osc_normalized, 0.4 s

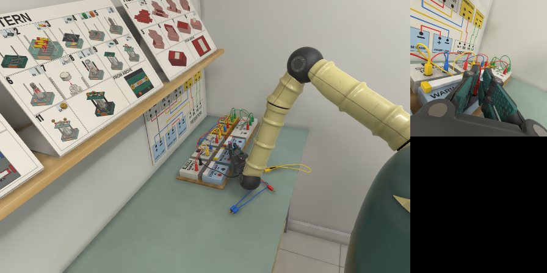R 847 -174 898, 89 -46 0, -46 -89 -1, 11. Base. Camera 14 616 1647, 69 -52 -51, -63 -77 -6

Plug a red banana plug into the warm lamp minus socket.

[0.004, 0.003, 0.026, -0.006, -0.014, -0.001, 1.00, 0.000, 0.000, 0.000]
